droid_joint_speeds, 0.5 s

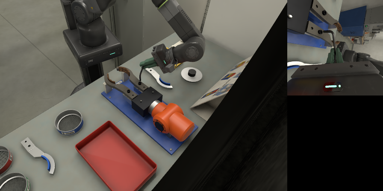R joints -27 55 73 -17 108 -106, 486 74 137, -59 -61 -53, -37 -38 85, 5. Torso joints 436. Base. Camera 1059 -277 723, -55 34 -76, 51 86 2

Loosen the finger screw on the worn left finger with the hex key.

[0.00, 0.02, 0.00, 0.00, 0.02, 0.00, 0.96, 0.000, 0.000, 0.000, 0.000]
